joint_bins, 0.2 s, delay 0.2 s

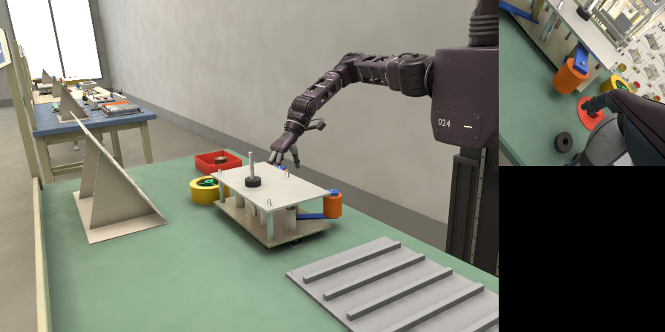R joints 76 104 -98 121 72 -33 13, 355 -393 53, 0 -1 -100, 98 19 0, 81, tips 13 -11 103, 20 89 104, 5 90 105, -8 33 55, -18 33 50. Torso joints 659. Base. Camera 967 615 445, -42 -86 -30, -89 46 -7

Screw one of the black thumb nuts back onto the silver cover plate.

128 128 128 129 127 128 129 255 128 128 128 128 128 128 128 128 128 128 128 128 128 128 128 128 128 128 128
